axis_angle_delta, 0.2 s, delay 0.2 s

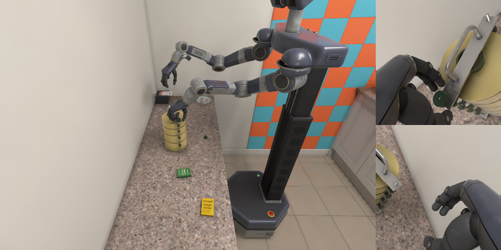R 639 -169 344, 0 0 -100, 77 64 0, 42, tips 15 19 125, 24 75 125, 6 75 125, -10 40 66, -21 39 60. L 574 101 258, 0 0 -100, -99 15 0, 38, tips 15 -20 124, 24 -73 125, 7 -74 125, -10 -40 66, -21 -39 59. Base. Camera 474 1012 872, 4 -81 -58, -100 -3 -3

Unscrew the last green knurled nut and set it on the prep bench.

right position: 0.0 0.0 0.0; gripper: 4.2; thumb: 0.0 0.0 0.0; index: 0.0 0.0 0.0; middle: 0.0 0.0 0.0; ring: 0.0 0.0 0.0; little: 0.0 0.0 0.0
left position: 0.0 0.0 0.0; rotation: 0.02 0.01 -1.00 8.5; index: 0.0 0.0 0.0; middle: 0.0 0.0 0.0; ring: 0.0 0.0 0.0; little: 0.0 0.0 0.0
